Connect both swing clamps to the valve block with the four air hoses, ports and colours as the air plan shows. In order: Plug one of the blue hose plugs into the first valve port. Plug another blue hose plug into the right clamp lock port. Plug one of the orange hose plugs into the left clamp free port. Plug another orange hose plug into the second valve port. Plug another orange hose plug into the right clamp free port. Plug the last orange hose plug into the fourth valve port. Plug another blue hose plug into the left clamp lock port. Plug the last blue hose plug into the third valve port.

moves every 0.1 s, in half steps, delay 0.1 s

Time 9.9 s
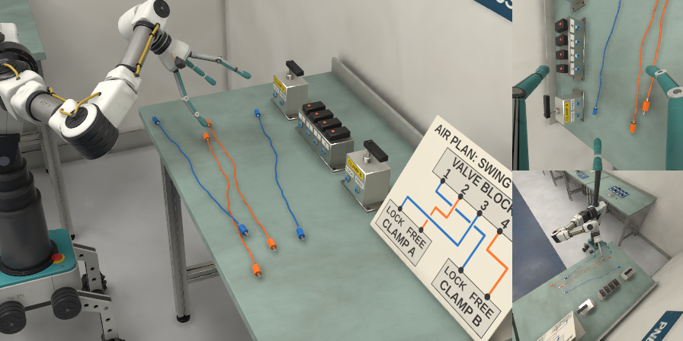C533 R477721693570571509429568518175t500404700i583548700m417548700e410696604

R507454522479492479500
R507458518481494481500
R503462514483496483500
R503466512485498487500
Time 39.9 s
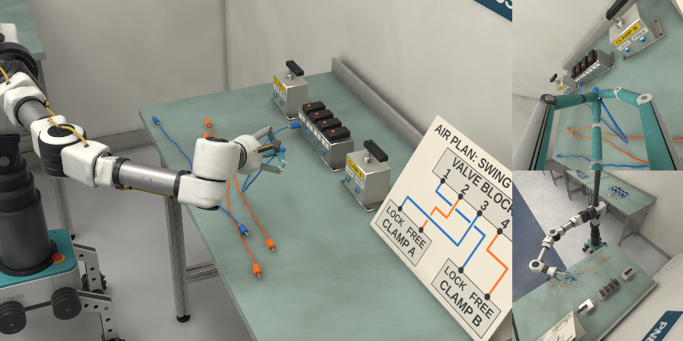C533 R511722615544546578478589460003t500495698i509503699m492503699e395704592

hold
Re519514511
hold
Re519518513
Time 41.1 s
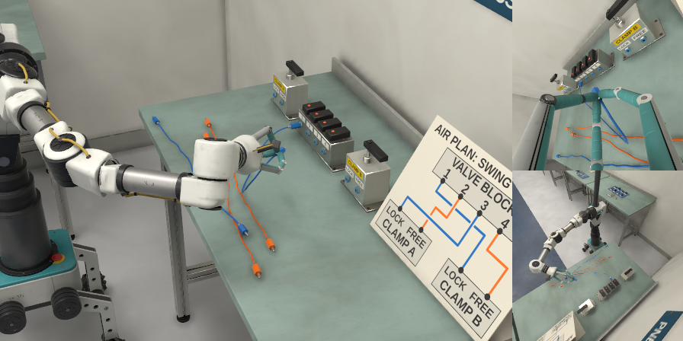C533 R511722615544546578478589460003t500495698i509503699m492503699e398711594

hold
Re529528520
hold
Re531528522
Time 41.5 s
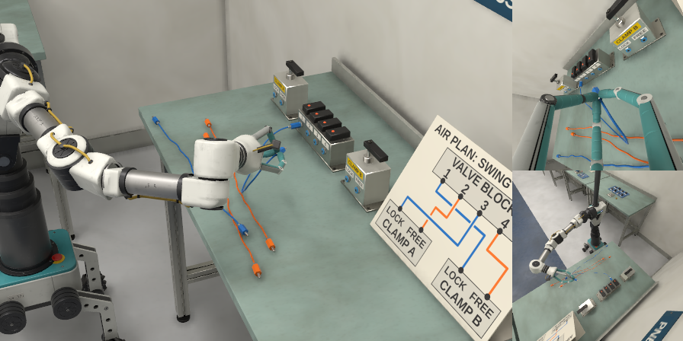C533 R511722615544546578478589460003t500495698i509503699m492503699e400714595

Re531526522
Re534528526
hold
R492496504500498500500e528518528
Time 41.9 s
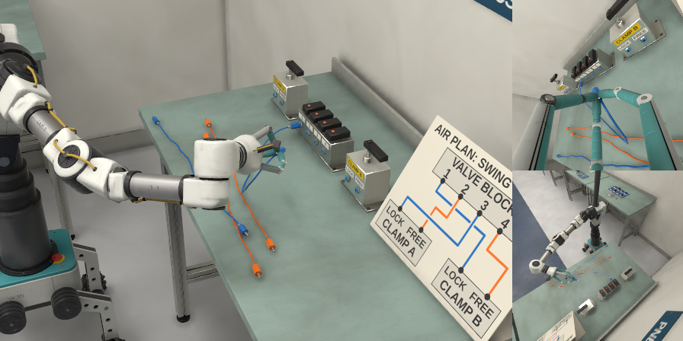C533 R511722615543546578478589460003t500495698i509503699m492503699e403718598

R494492504494500504500e528504526
R498486508483502511500e534484526
R509492513471514518500e519478511
R521510521467532522500e492496494
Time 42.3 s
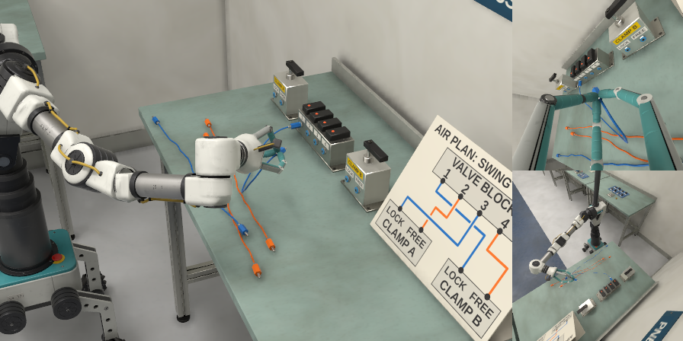C533 R512722615542551575474586456003t500495698i509503699m492503699e407718601

R532534524471548520500e469520480
R534550526485550509500e456540473
R532552524498544500500e451552477
R527552522506538492500e459566486
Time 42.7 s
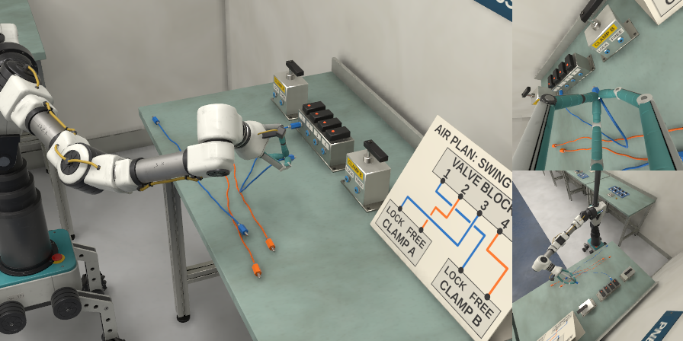C533 R518729617552565555455576453003t500495698i509503699m492503699e400722597

R529552522511536487500e464580498
R536562524515538479500e462600506
R540568526518542473500e457618517
R546572525520542467500
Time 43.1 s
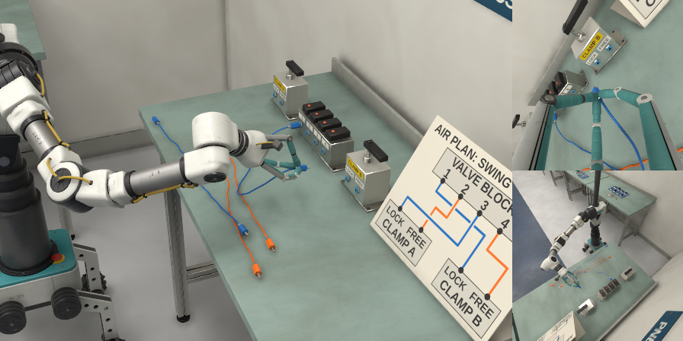C533 R525738621568557546453582468003t500495698i509503699m492503699e393737596

R556570529520538463500
R560560528516528467500
R560546528510516473500
R543526521
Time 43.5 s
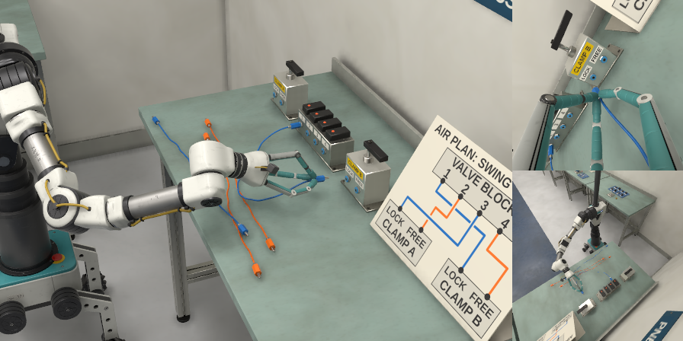C533 R536749624585538535464592486003t500495698i509503699m492503699e390755603

R525512515502502492500
hold
hold
hold
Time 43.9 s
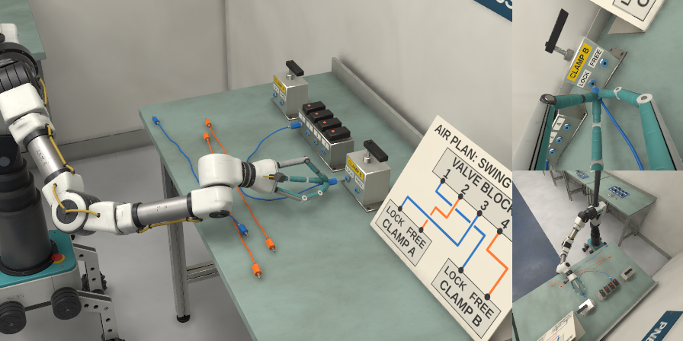C533 R541751626588533534469594488003t500495698i509503699m492503699e392757606

hold
hold
hold
R498496500
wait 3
R502494500502502498500
R508496500502502496500
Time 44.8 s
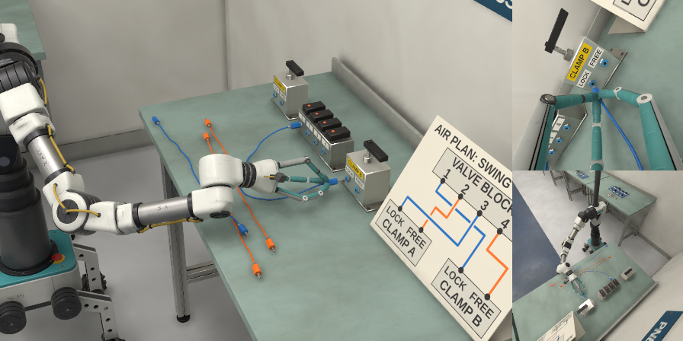C533 R541751626588533534469594488003t500495698i509503699m492503699e392757607

R512496503502500496500
R512496505
R512494507
R512494507
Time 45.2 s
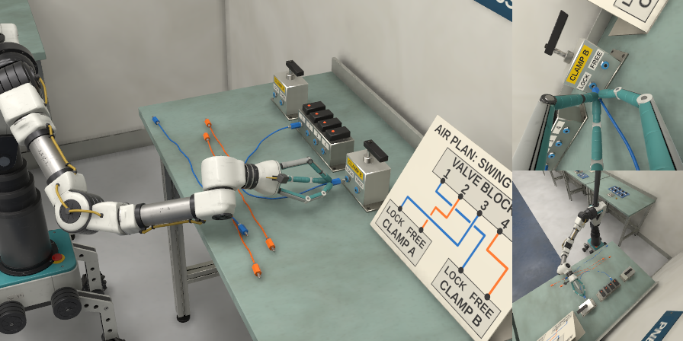C533 R543751627588532535471595489003t500495698i509503699m492503699e394757608

R514494507
R517492509
R519492509
R521492511
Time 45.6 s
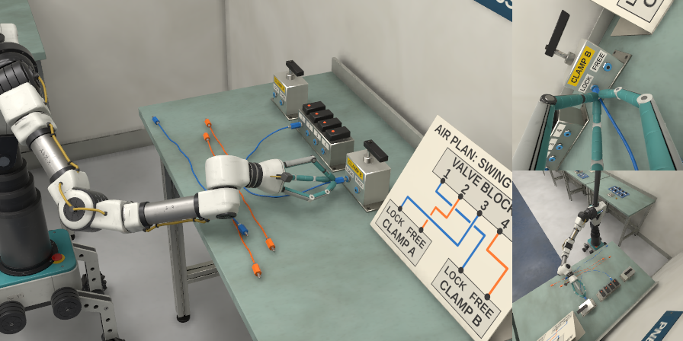C533 R545750627588531535471595489003t500495698i509503699m492503699e397756609

R521494511
R523494513500502498500
R525496513
R525496513
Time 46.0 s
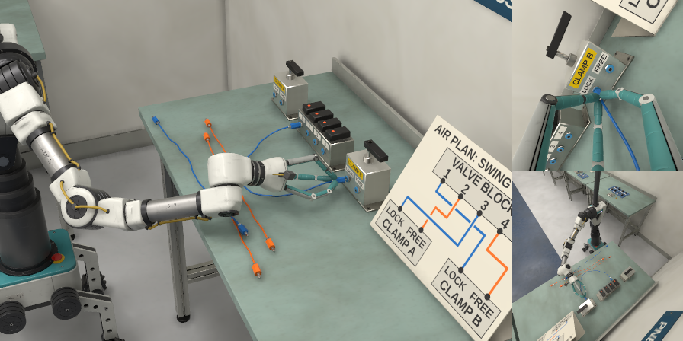C533 R546750628588532534470595489004t500497697i509506698m491507698e398755610

hold
R523500511
R515502509
R506506506
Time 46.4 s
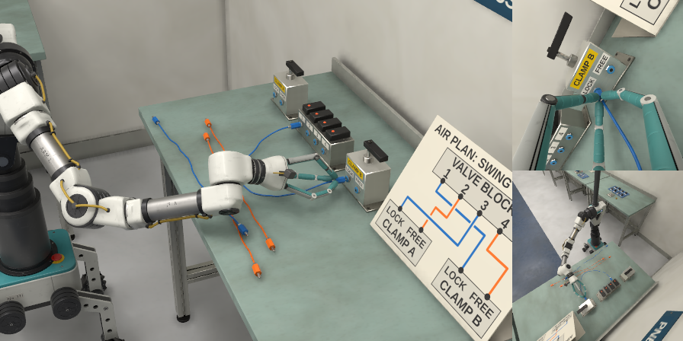C533 R546749628588532534470595489006t500497697i509508698m491508697e398755610

R500506504
R498506502
R498502504t500497500i495497499m504497500
R500500504t500491501i501502500m498501501
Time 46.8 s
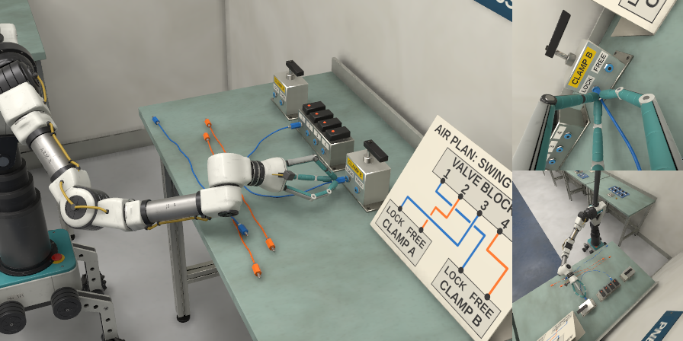C533 R546750628588532534470595489004t500495698i510504698m492505698e397756609

Rt500487501i506505501m493504501
Rt500489502i507505502m492505502
Ri507504501m492504501
Ri502501501m496502501
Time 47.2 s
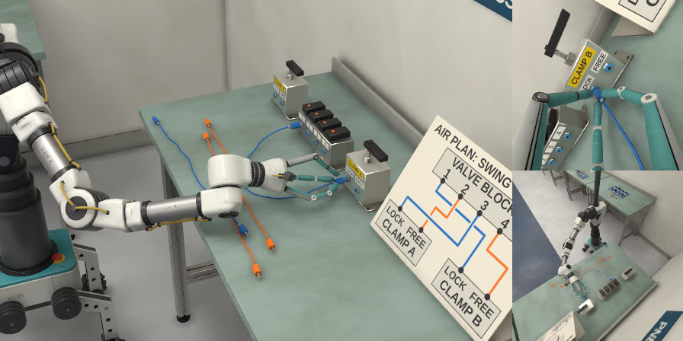C533 R547751628589531534471595489022t500482699i515509700m485508699e397756610

Rm499500500
Ri499500500m501500500
hold
Rm501500500
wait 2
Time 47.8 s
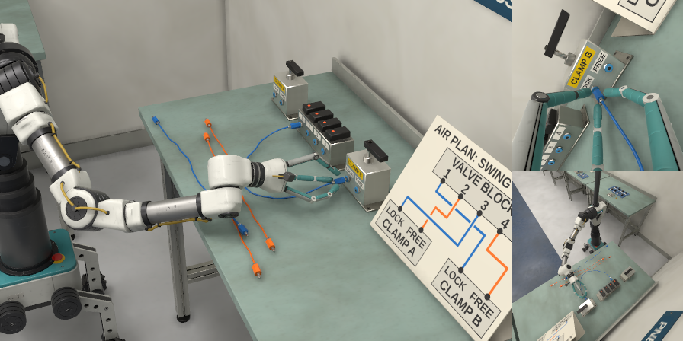C533 R546751628589531534471595489025t500481700i516509700m484510700e397757609

R494494500497500510500
R492494500493500518500e517464489
R494490498491500523500e523454487
R494492500491502523500e526458492
Re520470495
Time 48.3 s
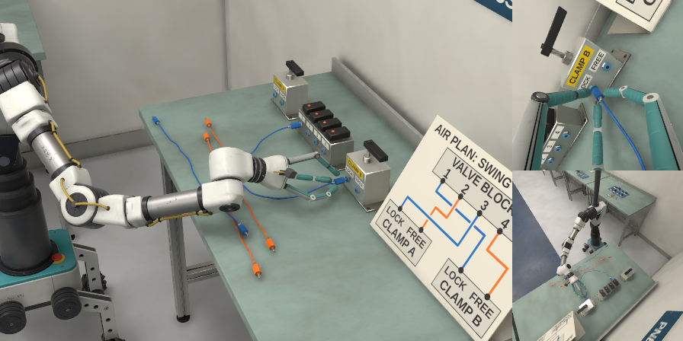C533 R546751628586540533462592486025t500481700i516510700m484510700e399750607

hold
R496496500
Rt500504500i497498500m503498500
Rt500506500i495497500m505497500
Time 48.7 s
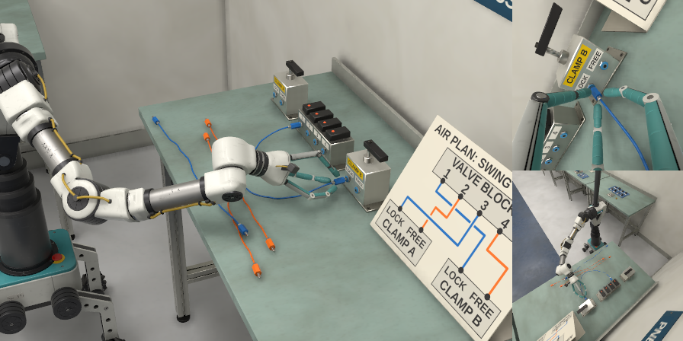C533 R545751627584545531458589485024t500481700i516509700m484509700e400748606

Rt500506500
Rt500506500i495497500m505497500
Rt500505500i496497500m505497500
Rt500504498i495497498m505497498
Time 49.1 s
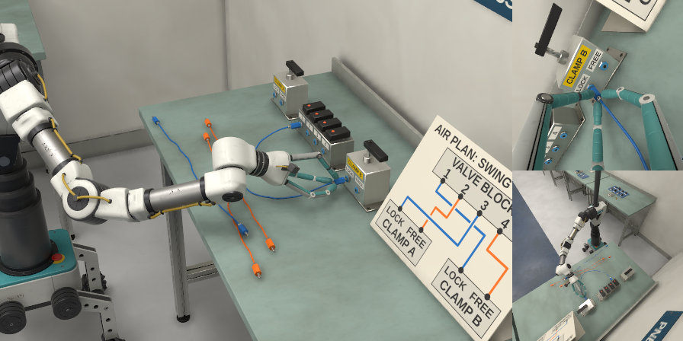C533 R545751627584545531458589484010t500489700i510506700m489506700e400748606

Rt500509496i488493495m512493495
Rt500501500i498499500m503499500
Rt500502500i495498498m506498498
Rt500506498i486493494m514493494
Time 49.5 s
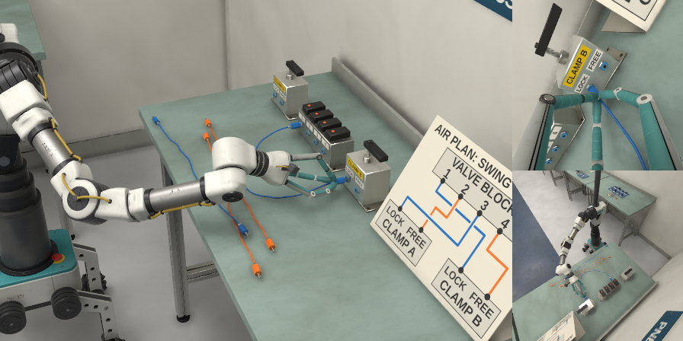C533 R545751627584545531458589485004t500495698i509504700m491504700e400748606

Rt500512495i479489490m522489490
R506494506t500509497i483492493m517492493
R515492509t500508497i485493494
R523490513t500506498m514493494
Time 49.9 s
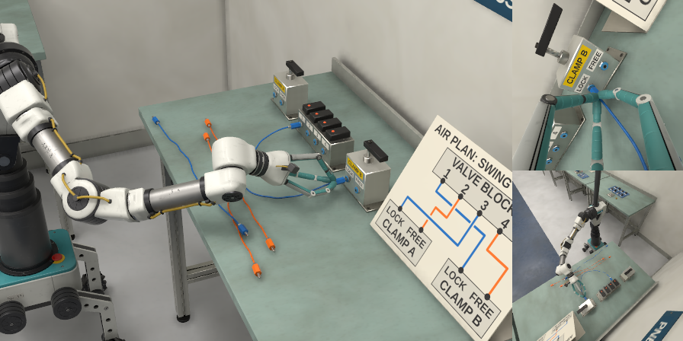C533 R546751627584545531458589484000t500498697i507503699m493504698e400748607

R529494514t500504498i487494495m513492495
R531496514500500500500t500503499m512492496
R531498514t500505498i485490494m515489495
R525498511t500508497i481488492m519487492
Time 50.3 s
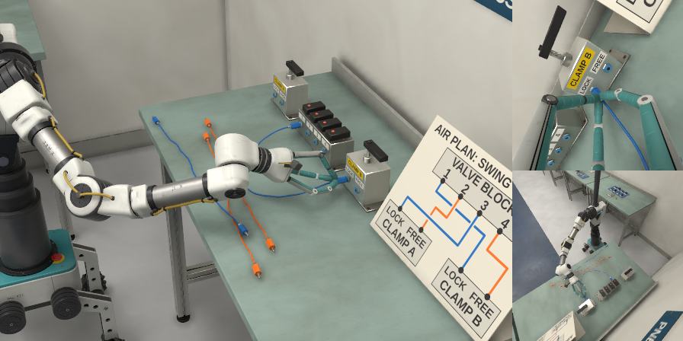C533 R548750628583546532457589484000t500499696i507506698m492507698e403746608

R523500509t500510495i478485490m523484490
R512504505t500509496
R500506502
R496508500t500509496i477484489m524483489
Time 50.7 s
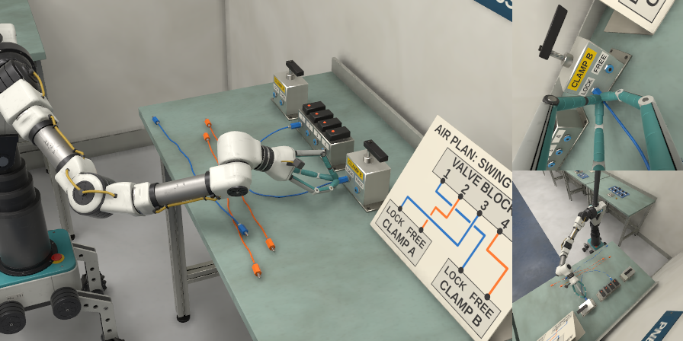C533 R548749628583547532456589484002t500502695i506506698m492507698e403746608

R494506500t500509496m524484489
R496504500t500503498i484491493m516490493
Rt500491502i499500499m502500499
Rt500483504i509507502m491506502
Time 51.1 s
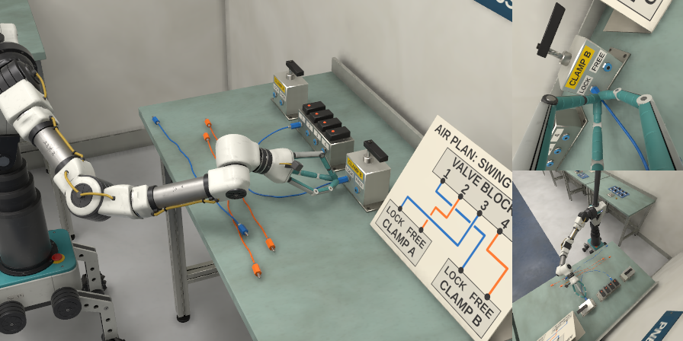C533 R547750628583545532457589484000t500498696i507502698m493503698e402747607

R498500502t500483503i510508502m490507502
Rt500489502i510508502m490508502
Rt500497500i504503501m496503501
Ri501500500
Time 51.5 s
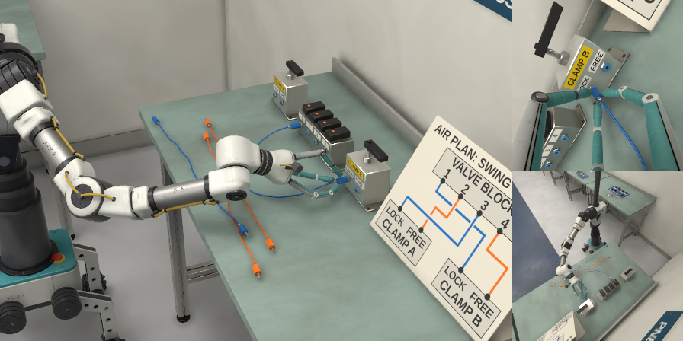C533 R547751628583545532457589484026t500481699i517510700m483510700e402747607

Rm501499500
Ri499499500
Ri499499500
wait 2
R492480498t500499501i502501500m499500500
R486462497t500499500
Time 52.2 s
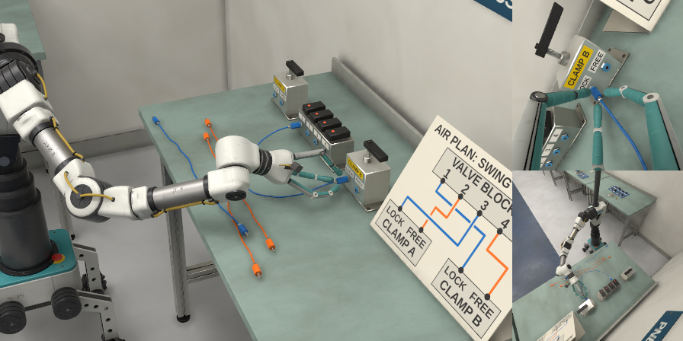C533 R547751628583545532458589484025t500481699i516509700m484510700e401747607

R478440493t500499500
R474432494
R476434493e499478488
R480448495e502486494
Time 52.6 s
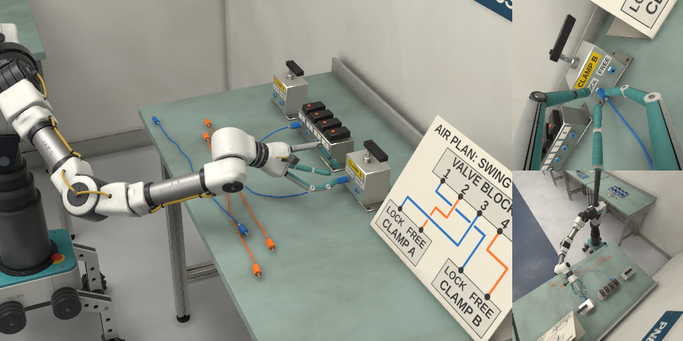C533 R544742627584545531458589484028t500480699i518510700m483510700e400743604

R486466499
hold
hold
hold
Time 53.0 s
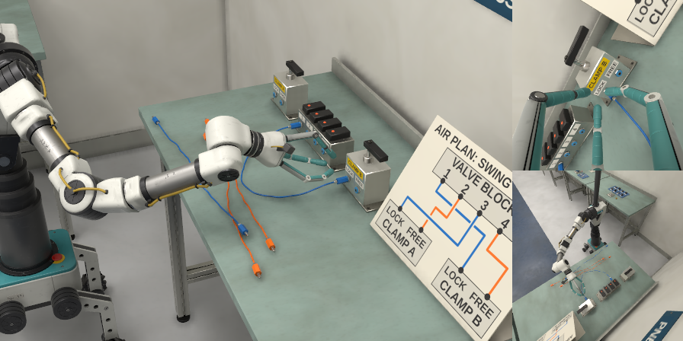C533 R542737626583545531457589484028t500480699i518510700m483510700e400741603

hold
Re500492496
Re491470481
Re484450469
R496494500e482438465
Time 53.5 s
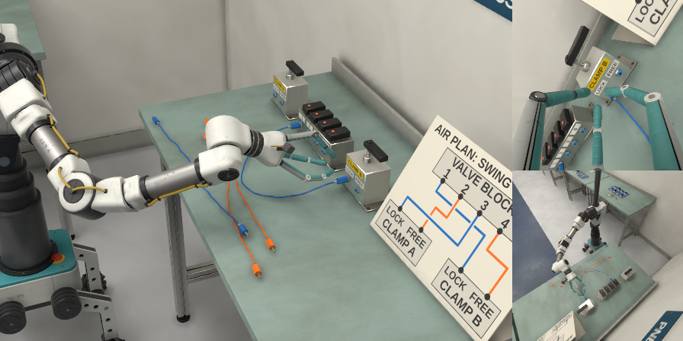C533 R542737626583545532457589484028t500480699i518510700m483510700e398737600

Re484434467
Re486438473
Re491442479
Re493450484
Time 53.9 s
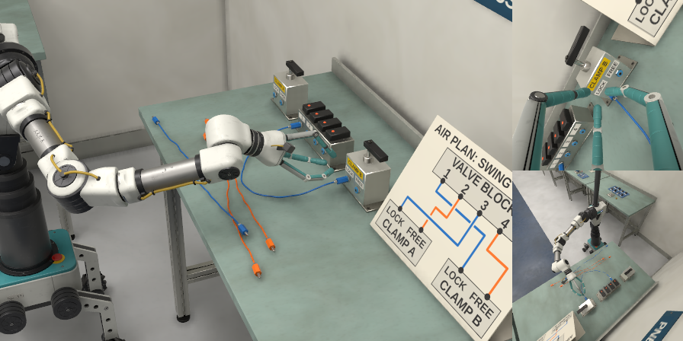C533 R543737626583545531457589484028t500480699i518510700m483510700e395725594

Re495456488
Re498462492
Re496468494
R496496500e502476498
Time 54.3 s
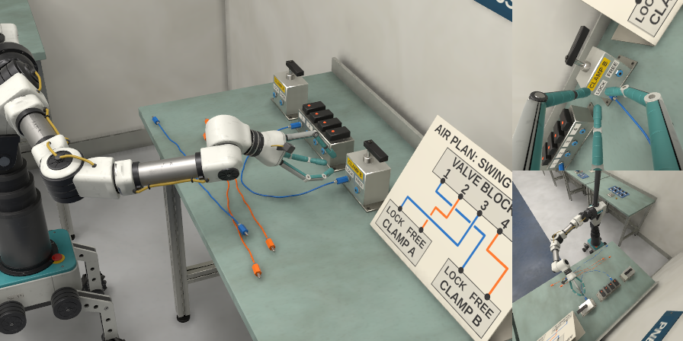C533 R542737626583545531457589484028t500480699i518510700m483510700e393717591

Re502486500
hold
hold
hold
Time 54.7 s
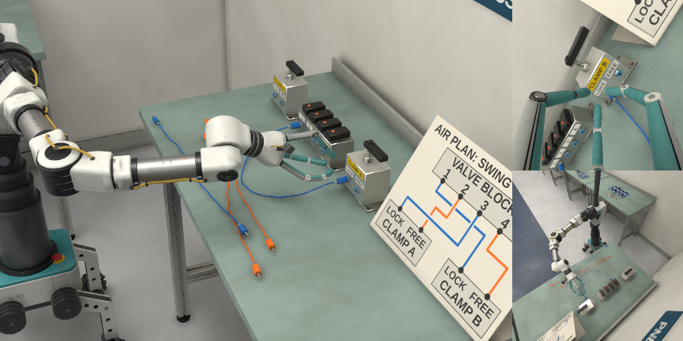C533 R542737626583545531457589484028t500480699i518510700m483510700e393714591

hold
R491494511495496510500
R481492521491490523500
R462492542486476531500
R444494562484462535500
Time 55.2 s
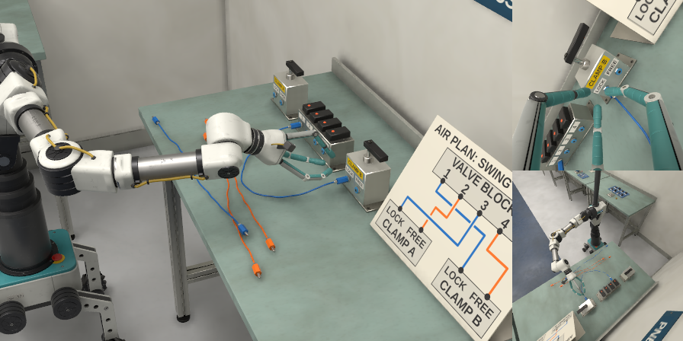C533 R541737628579552533452586480028t500480699i518510700m483510700e396715593

R427496577484450529500
R417498585485442523500
R411500592489440515500
R410502594492438508500
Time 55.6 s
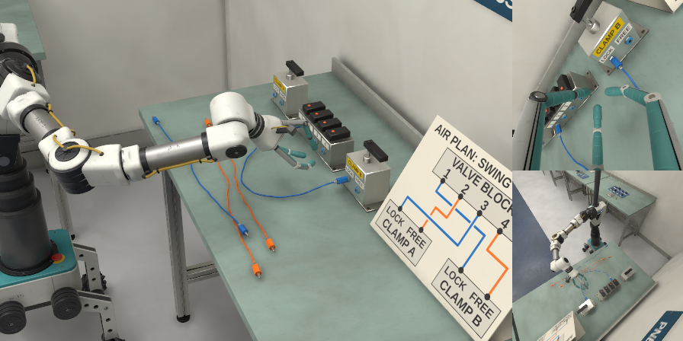C533 R528738641559567546448575459028t500480699i518510700m483510700e400715595

R410504596496438504500
R410506596500438502500
R410508596502438500500
R410508596506438498500
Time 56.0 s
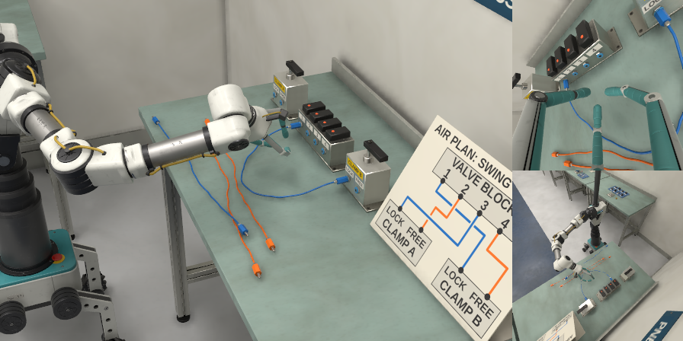C533 R511740658538569562464572441028t500480699i518510700m483510700e400717596

R410510596508440498500
R410512596512440497500
R412516598514440497500
R414516597518440499500
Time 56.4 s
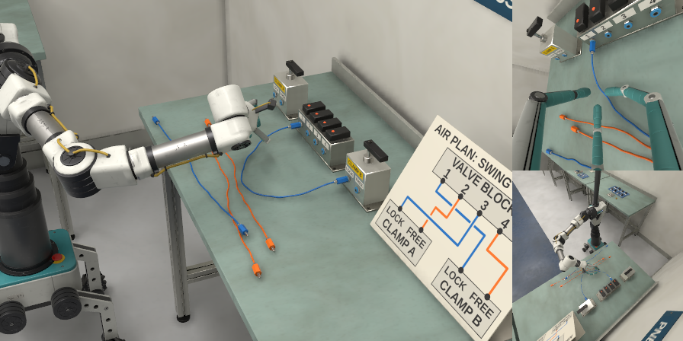C533 R495742674515566574487575436028t500480699i518510700m483510700e402721597

R414520597520440501500e530544532
R416524597522444503500
R421530591522450503500
R431532582524458505500
